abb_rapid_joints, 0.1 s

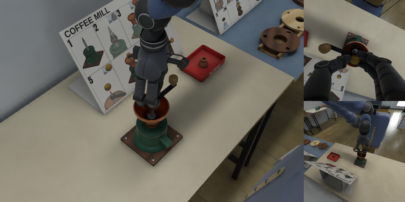R joints 135 21 -102 128 -66 35 88, 502 26 209, 0 0 -100, -37 93 0, 14, tips 0 -20 176, 15 14 177, -15 20 178. Torso joints 494. Camera 103 434 873, 45 -45 -77, -71 -70 0
MoveAbsJ [134.7,20.6,-102.4,127.9,-66.4,34.9,88.4], vmax, fine, tool0;
g_MoveTo 14.4;
Set_thumb [0.0,-20.1,176.2];
Set_index [15.2,13.9,176.9];
Set_middle [-15.2,19.7,178.0];
Set_torso [493.9];

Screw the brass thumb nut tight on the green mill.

MoveAbsJ [134.4,20.5,-102.0,127.8,-66.7,35.0,92.5], vmax, fine, tool0;
g_MoveTo 0.5;
Set_thumb [0.0,3.3,165.6];
Set_index [15.2,5.0,172.9];
Set_middle [-15.2,-1.5,169.0];
